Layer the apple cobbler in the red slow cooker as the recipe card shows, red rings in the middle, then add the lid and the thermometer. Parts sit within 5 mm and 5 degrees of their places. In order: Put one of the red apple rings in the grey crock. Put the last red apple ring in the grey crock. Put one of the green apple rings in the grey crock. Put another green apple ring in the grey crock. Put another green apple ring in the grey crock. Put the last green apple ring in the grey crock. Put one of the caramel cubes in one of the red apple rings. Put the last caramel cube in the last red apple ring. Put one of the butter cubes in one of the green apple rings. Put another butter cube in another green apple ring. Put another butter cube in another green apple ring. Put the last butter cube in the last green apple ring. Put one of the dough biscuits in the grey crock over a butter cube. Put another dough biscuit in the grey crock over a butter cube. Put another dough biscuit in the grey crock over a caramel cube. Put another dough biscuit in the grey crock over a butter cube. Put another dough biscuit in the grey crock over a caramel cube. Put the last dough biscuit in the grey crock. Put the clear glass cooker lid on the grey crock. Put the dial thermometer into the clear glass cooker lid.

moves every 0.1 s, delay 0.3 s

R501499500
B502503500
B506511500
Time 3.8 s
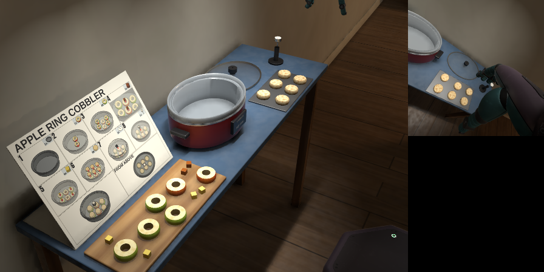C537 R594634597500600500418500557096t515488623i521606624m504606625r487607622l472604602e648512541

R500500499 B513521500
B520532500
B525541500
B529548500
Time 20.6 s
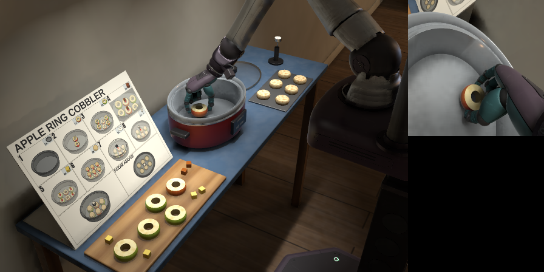C537 R493709568500600500401500486035t513512624i516578626m506545563r490543556l478542551e553580549

hold
hold
hold
R501500500
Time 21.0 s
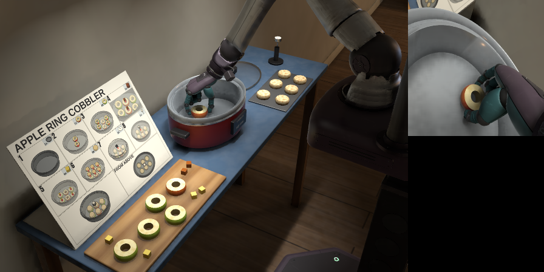C537 R493710568500600500401500486035t514512624i516578626m506545563r490543556l478542551e552581550

hold
R501501500
R501501500
R501502499
hold
R501499500
Rt502512499i500488498
hold
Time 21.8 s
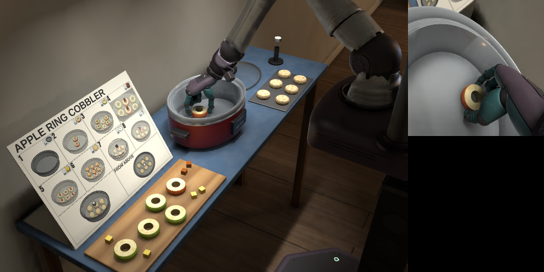C537 R493711568500600500401500486035t514512624i516578626m506545563r490543556l478542551e552581551

hold
hold
hold
Rt500511499i501491499
Rt500504500i500497500
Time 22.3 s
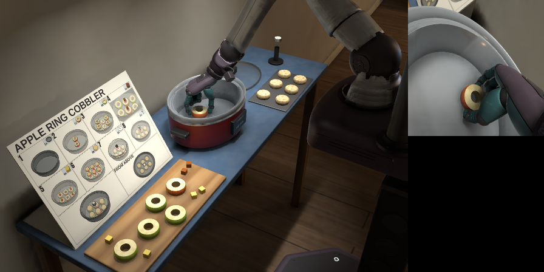C537 R493711568500600500401500486035t515511625i515578625m506545563r490543556l478542551e552581550

Rt500499500i500501500
Rt500497500i500503500
Rt500495500i500504500
Rt500492500i500509500m500499505r500499502l500499501
Rt500496500i501507500m500500506r500498506l501498505
Rt500499500m500500506r500499504l500498504
Rt500502500m500500506r500499506l501498506
Rm500499505r500499505
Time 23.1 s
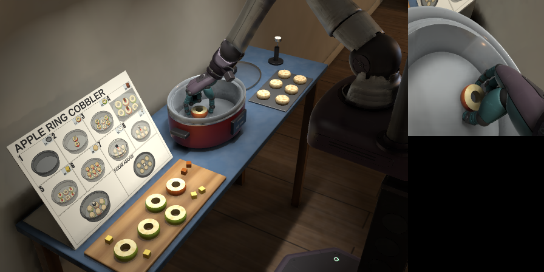C537 R493711568500600500401500486046t515504625i514586626m506544566r490542557l478541551e552581550

Rr500499505l501500504
Rm500500502r500500502l500500502
Rr500500501l500500501
hold
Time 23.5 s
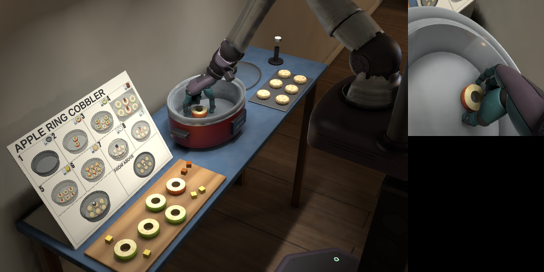C537 R493711568500600500401500486045t515506625i515588625m506543573r490540564l479539558e552581550

hold
R500488499
R499476499
R499460498
R500450496
R500442494
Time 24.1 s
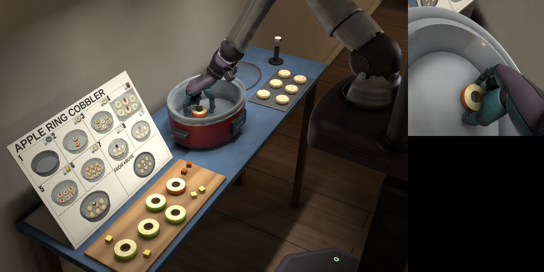C537 R493709568500600500401500486045t515506625i515588625m506544574r490540566l479539559e553579549

R500439489
R499441479e515460462
R498447468500499500500e516463462
R495459455
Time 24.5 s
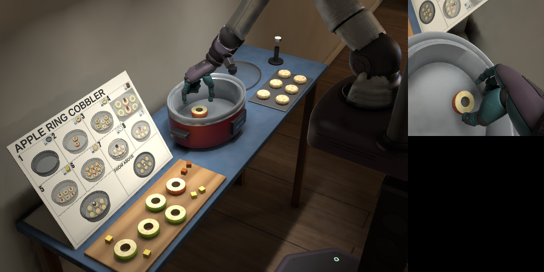C537 R492694567500600501401500486045t515506625i515588625m506544574r490540566l479539559e555567539

R493470445
R491482438
R490490436
R489495436499499500500
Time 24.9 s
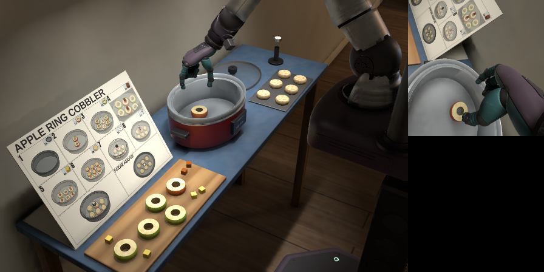C537 R491678557500600501401500485045t515506625i515588625m506544574r490540566l479539559e559556527

R488498437
R489500436
R490503435500499500500e498498491
R491506434e496501495
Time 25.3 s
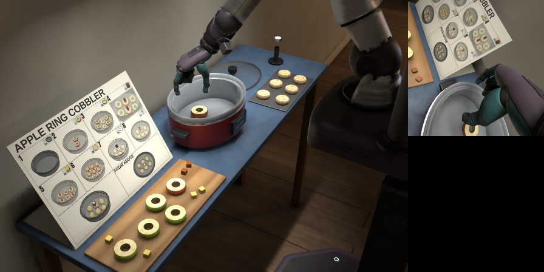C537 R487675537500600500401500485045t515506625i515588625m506544574r490540566l479539559e560552519

R492509435e489503489
R492512435500499500500
R492515435
R491522437500499500500
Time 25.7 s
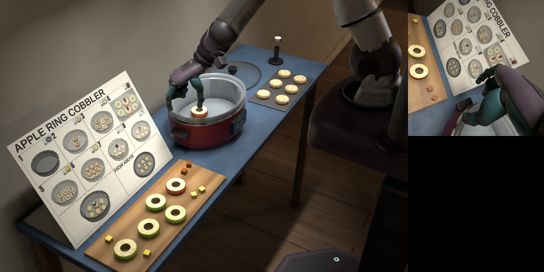C537 R483676517500600500401500484045t515506625i515588625m506544574r490540566l479539559e559552516

R491530441
R491540451
R493548462
R495551475
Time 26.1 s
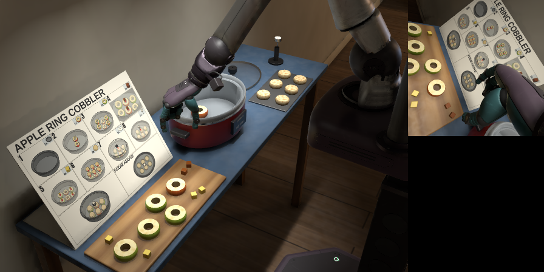C537 R480682497500600500402500483045t515506625i515588625m506544574r490540566l479539559e549554499

R496550484
R498544491
R499536495
R500523497
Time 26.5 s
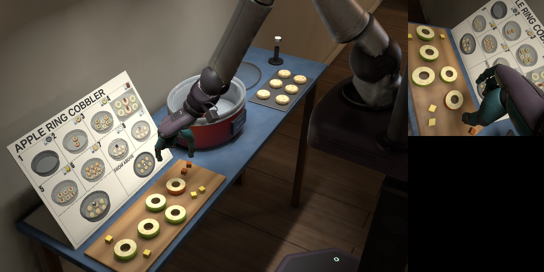C537 R477697485500600500402500483045t515506625i515588625m506544574r490540566l479539559e536565483

R501512499
hold
hold
hold
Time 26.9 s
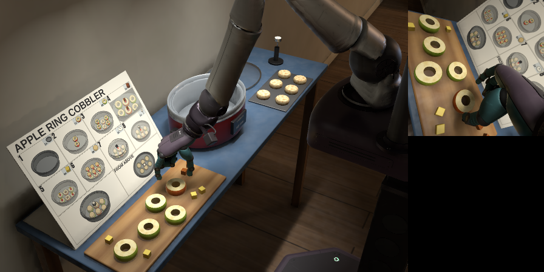C537 R477708483500600500402500483045t515506625i515588625m506544574r490540566l479539559e530573479

hold
R503508502e495508495
R504517503500499500500e490516494
R504525504
R503526504
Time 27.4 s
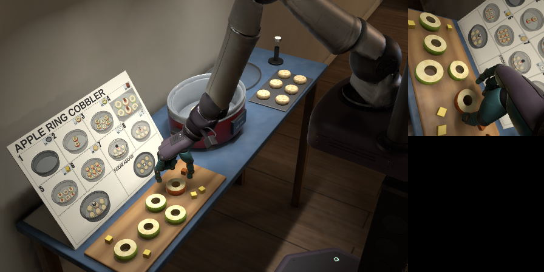C537 R477708483500600500402500483045t515506625i515588625m506544574r490540566l479539559e530574478

R502519502
R501511501
hold
hold
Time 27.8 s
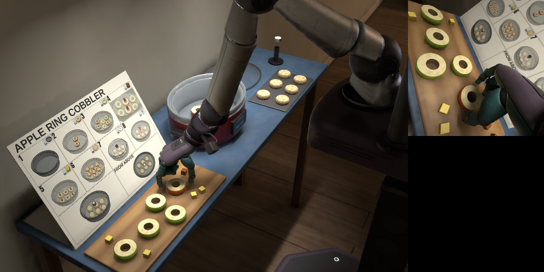C537 R478716484500600500402500482045t515506625i515588625m506544574r490540566l479539559e526581477

hold
hold
Rt500504500i500495500
hold
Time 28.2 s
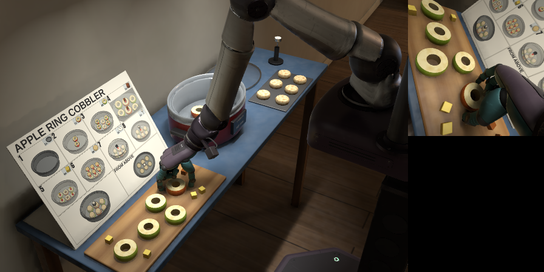C537 R477718484500600500402500482045t515506625i515588625m506544574r490540566l479539559e525582476

Ri500495500
Rt500503500i500495500
Rt500503500i500495500
Rt500503500i500495500
Rt500503500i500495500
Rt500502500i500497500
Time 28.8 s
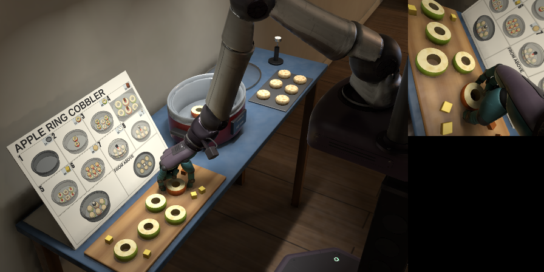C537 R477718484500600500402500482037t515510625i515581625m506544574r490540566l479539559e525582476

Rt500507499i500493499m500500498r500500498l500500498
Rt501511499i501489499m500500497r500500497l501500497
Rm500500497
Rt500513499i501487499m500500497r500500497l501501497
Rm500500497r500500497
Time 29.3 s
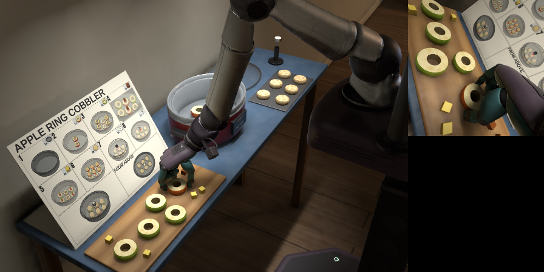C537 R477718484500600500402500482034t515512624i515578625m506544572r490540564l479539558e525582476

Ri501488498m500500497l500500498
Rt501513499m500500497r500501497l500500498
hold
Rm500500497r500501497l500501498
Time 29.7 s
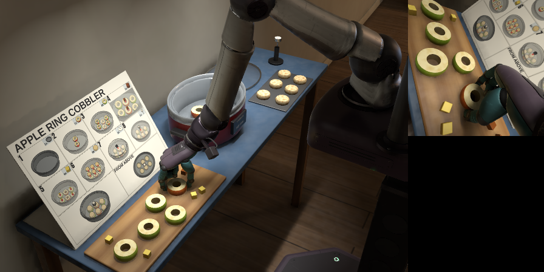C537 R477718484500600500402500482034t515512624i515578626m506544568r490540560l479540554e525582476

R502497501
R502489501m500500497r500501498
R502477503m500501498l500501499
R502462504
R502451505
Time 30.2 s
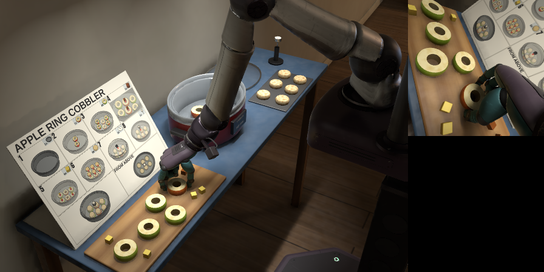C537 R478717484500600500402500482033t515512624i515578625m506544565r490541557l479540552e525581477

R505443508r500501499
R507440512
R509439517e544453535
R510441523
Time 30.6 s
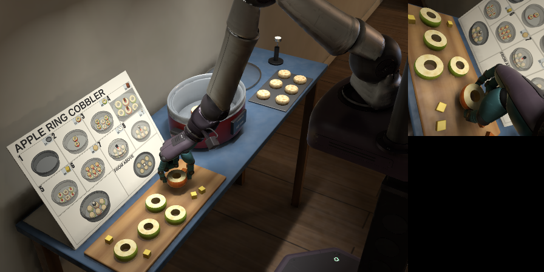C537 R478706485500600500402500482034t515512624i515578625m506545563r490542557l478541551e533570482

R512447531
R516454540
R519463547
R521471552e541485554
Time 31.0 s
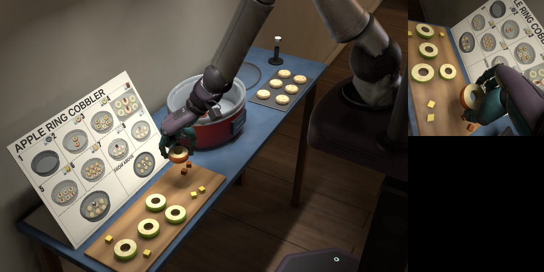C537 R480688490500600500402500482034t515512625i515578625m506545563r490543556l478541551e547556493

R521479555e535490542
R522485557
R523491559
R525495560
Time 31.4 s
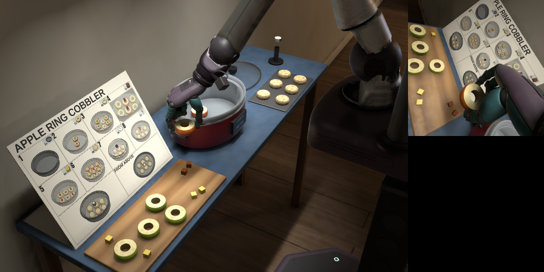C537 R485676504500600500402500482034t515512625i515578625m506545563r490543556l478541551e560550510

R525496560
R524496559
R524498558
R525501558
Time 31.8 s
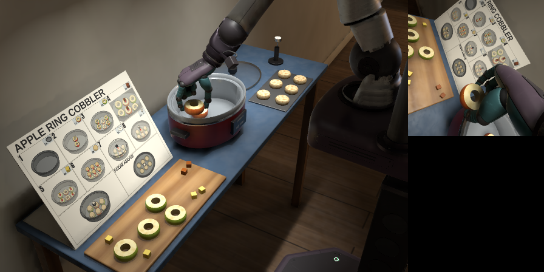C537 R492673523500600500402500482034t515512625i515578625m506545563r490543556l478541551e566548516

R525505559
R523509559500501500500
R521519554e496517534
R518529547
